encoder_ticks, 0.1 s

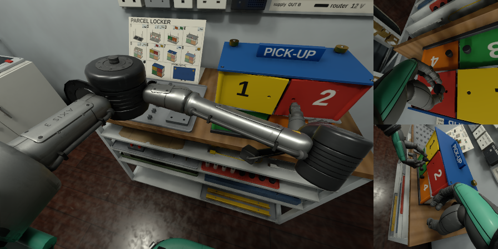R joints 133 85 -106 92 123 -84 -49, 452 -400 283, 0 0 -100, 50 87 1, 25, tips 15 27 125, 24 67 126, 6 67 125, -10 41 66, -21 39 60. L joints 93 3 -94 109 25 -85 -55, 478 -153 207, 100 1 0, -1 50 87, 15, tips 14 -30 124, 24 -60 125, 6 -60 125, -10 -43 56, -22 -42 51. Torso joints 231. Base. Head 15 40. Camera 142 22 480, 64 20 -74, 26 -96 -4
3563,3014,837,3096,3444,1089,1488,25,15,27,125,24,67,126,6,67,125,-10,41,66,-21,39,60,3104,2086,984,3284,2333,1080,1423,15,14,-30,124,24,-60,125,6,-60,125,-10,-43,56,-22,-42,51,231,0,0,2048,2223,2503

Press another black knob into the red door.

3563,3014,837,3096,3444,1089,1489,25,15,28,124,24,67,126,6,67,126,-10,41,66,-21,39,60,3102,2071,987,3245,2336,1104,1410,0,16,-49,118,22,-53,123,6,-50,120,-10,-43,56,-21,-42,51,231,0,0,2048,2223,2503
